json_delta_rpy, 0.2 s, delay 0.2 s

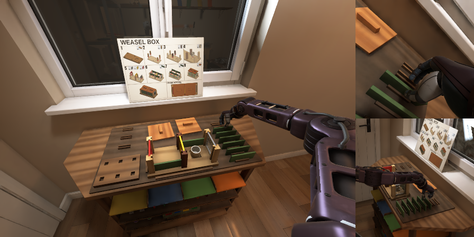R 610 -390 70, 0 1 -100, 100 -2 0, 22, tips 12 22 105, 20 57 106, 5 57 105, -8 34 56, -18 33 50. Base. Head -12 36. Camera 137 -22 510, 79 -17 -59, -21 -98 0

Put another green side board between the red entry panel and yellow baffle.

{"arm": {"position": {"x": -1.2, "y": -0.9, "z": -15.0}}}
